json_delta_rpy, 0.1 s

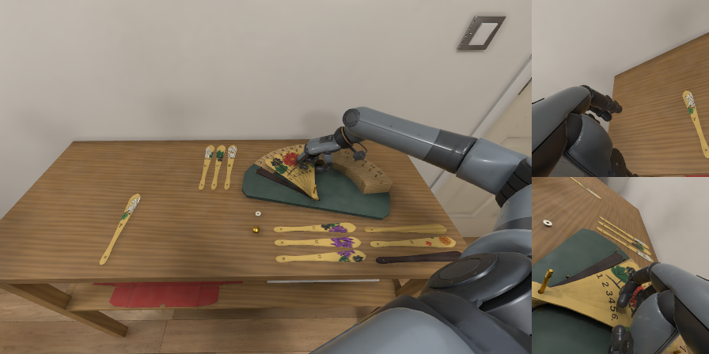R 556 -401 37, 5 8 -100, 68 73 9, 11, tips 17 27 108, 26 65 109, 6 44 75, -13 40 66. L 516 319 295, 0 0 -100, -100 0 0, 96, tips 17 13 122, 29 -106 123, 6 -107 125, -18 -107 121. Base. Head -25 46. Camera 123 -34 567, 63 -29 -72, -42 -91 0

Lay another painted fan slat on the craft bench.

{"right": {"position": {"x": 0.2, "y": 0.0, "z": -1.6}}}
